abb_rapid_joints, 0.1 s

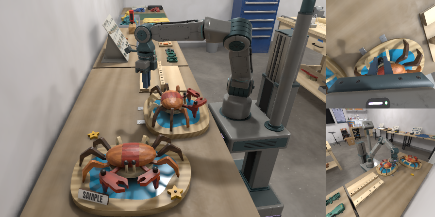R joints 117 -38 96 95 38 83 4, 531 63 142, 1 0 -100, -50 -87 0, 15. Torso joints 392. Base. Camera 594 1050 593, -12 -86 -50, -99 14 0
MoveAbsJ [117.4,-38.1,95.8,94.5,38.4,82.6,4.0], vmax, fine, tool0;
g_MoveTo 14.7;
Set_torso [392.4];
Set_base [0.0,0.0,0.0];

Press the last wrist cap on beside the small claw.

MoveAbsJ [106.9,-33.8,87.8,103.0,34.2,80.4,3.6], vmax, fine, tool0;
g_MoveTo 0.0;
